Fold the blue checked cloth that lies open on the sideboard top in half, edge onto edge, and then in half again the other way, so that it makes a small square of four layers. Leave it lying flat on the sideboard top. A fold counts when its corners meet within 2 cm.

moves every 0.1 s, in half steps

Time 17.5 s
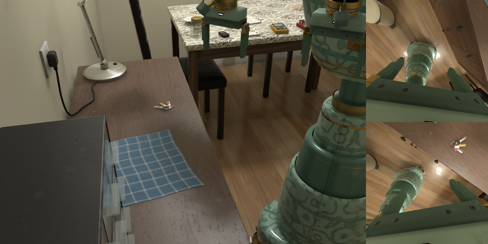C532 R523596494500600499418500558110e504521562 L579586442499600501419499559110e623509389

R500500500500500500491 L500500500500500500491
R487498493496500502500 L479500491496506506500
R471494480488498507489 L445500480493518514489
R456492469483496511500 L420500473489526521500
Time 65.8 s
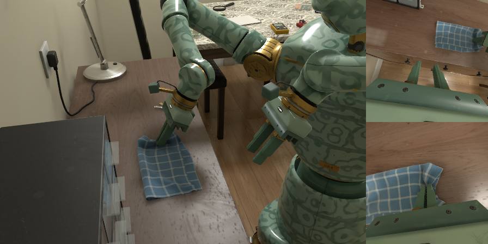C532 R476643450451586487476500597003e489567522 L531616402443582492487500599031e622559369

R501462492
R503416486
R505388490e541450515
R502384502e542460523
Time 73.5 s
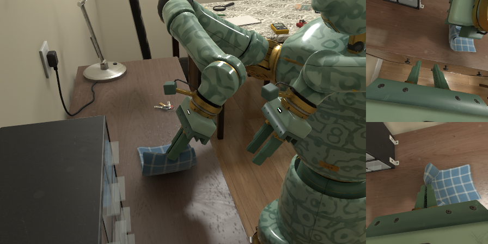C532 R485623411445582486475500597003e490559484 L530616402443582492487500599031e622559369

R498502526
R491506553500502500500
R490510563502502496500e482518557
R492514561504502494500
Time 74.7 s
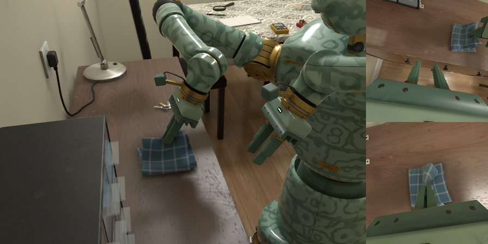C532 R482630436451586488476500597003e484569509 L530616402443582492487500599031e622560369

hold
hold
R497504520e493520522
R493512539e491536545
R491518545500500498500
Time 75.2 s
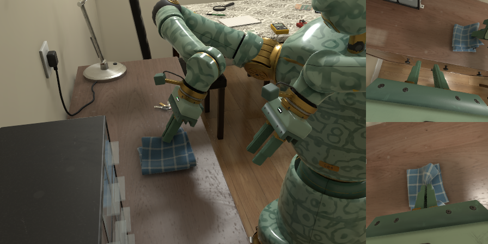C532 R481631440451586488476500597003e483573514 L530616402443582492487500599031e622559369

R493522539
R497528518
R500532500
R501532488
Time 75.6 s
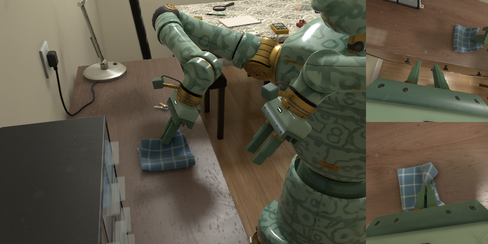C532 R480637444452587488476500597003e482578518 L530616402443582492487500599031e622559369

R503528486
R503516492
R502504498
hold
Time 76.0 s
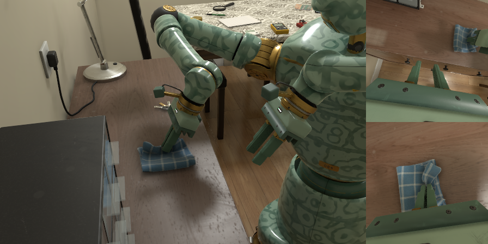C532 R480641442452587488476500597003e482578515 L530616402443582492487500599031e622559369

hold
hold
R500502500
R500506500
R500506500500500502500
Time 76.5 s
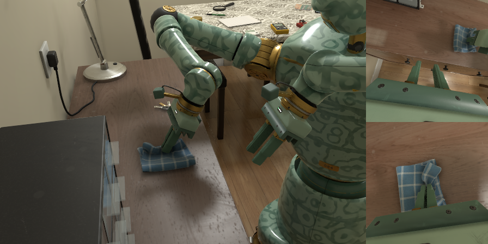C532 R480642442452587488476500597003e482578514 L530616402443582492487500599031e622559369

hold
R500500502500500500510
R500500506500500500506
R499500508
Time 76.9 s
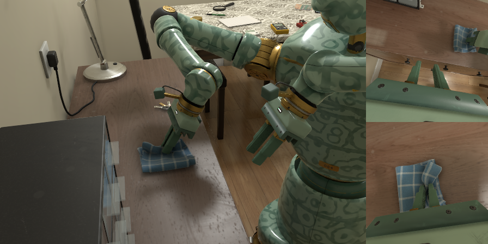C532 R480642442451586488476500597009e482578515 L530616402443582492487500599031e622559369

R499500508500500500505
R499498508500500500512
R499498508
R499500508500500500506
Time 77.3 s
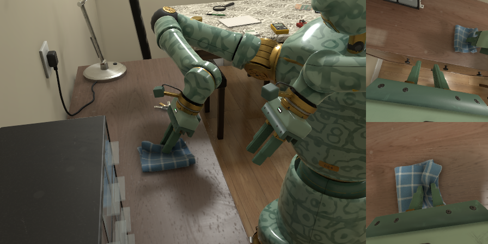C532 R479642444451586488476500597027e482579517 L530616402443582492487500599031e622559369

R498500506
R500500506
hold
hold
hold
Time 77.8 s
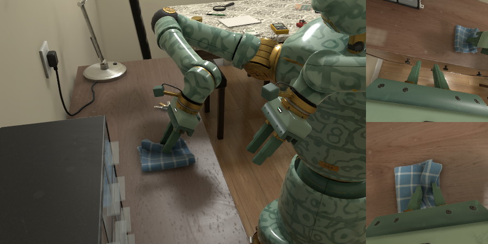C532 R479642445451586488476500597027e482580518 L530616402443582492487500599031e622559369

R500486500500500500503
R500472500500500500504
R500462500
R500460500500500500504
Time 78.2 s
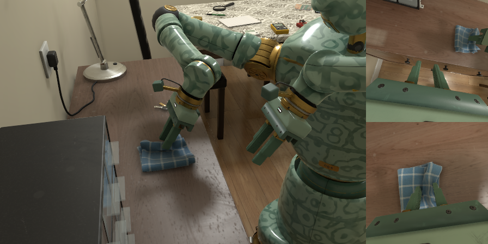C532 R479637445451586488476500597031e483578519 L530616402443582492487500599031e622559369

R500456500
R502456502
R502470502
R500488500
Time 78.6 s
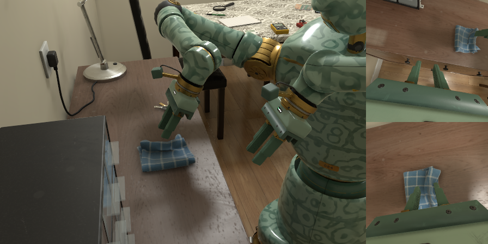C532 R479630445451586488476500597035e484575520 L530616402443582492487500599031e622559369

hold
hold
R515500515505500484504e499512510
R530502530510500469508e499520522
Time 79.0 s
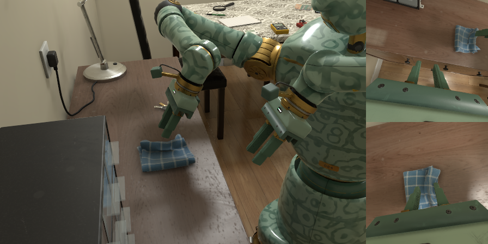C532 R480629445455589489476500597038e484575521 L530616402443582492487500599031e622559369

R537502538512500463500
R537504538512502463504
R536502536512502463500
R536502536512500463504
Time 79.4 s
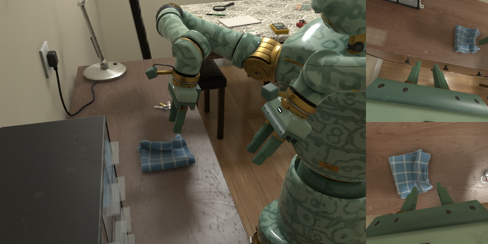C532 R487630453480598497476498597047e485579526 L530616402443582492487500599031e622560369

R537504538512500463500
R534504534512502465500
R522500523509502477500
R509500509
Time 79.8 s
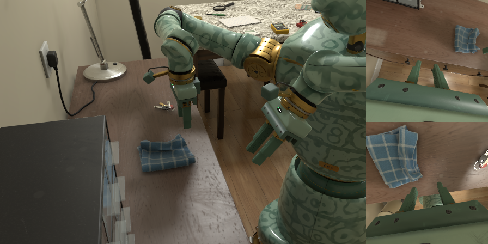C532 R494631459502600503476497597051e485582529 L530616402443582492487500599031e622560369

hold
hold
R500522502
R500544502
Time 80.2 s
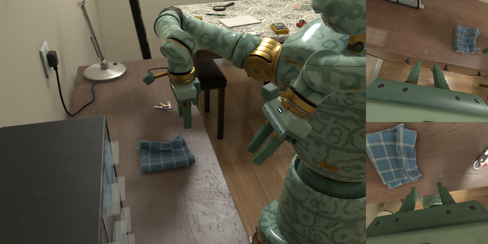C532 R494633460503600504476497597051e485583529 L530616402443582492487500599031e622559369

R500548502500498502500e492530501
R500540502
R500526502
R498516502
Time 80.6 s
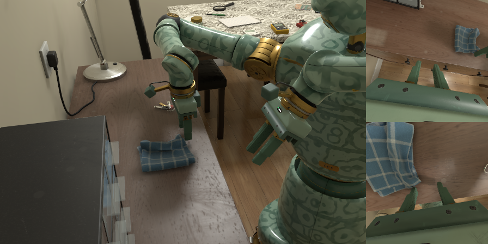C532 R494641460502600505475496597051e484588529 L530616402443582492487500599031e622559369

hold
hold
R502498500
hold
hold
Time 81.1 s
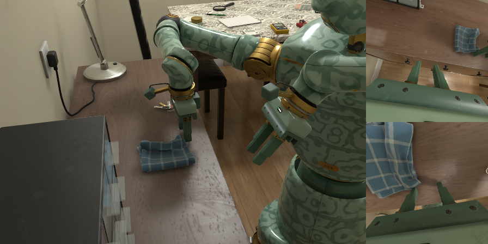C532 R493642460502600504475496597051e484588530 L530616402443582492487500599031e622559369

R500504500500502500500
R500510500
R500510502
R502504502
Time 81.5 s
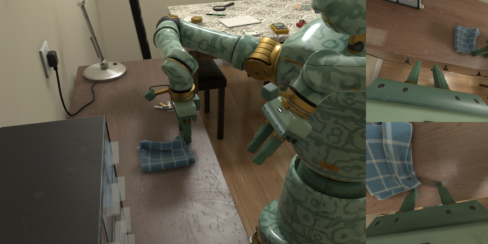C532 R493644460502600504476497597051e484589530 L530616402443582492487500599031e622559369

hold
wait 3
R500502506502500498500
R501502510
R501502512
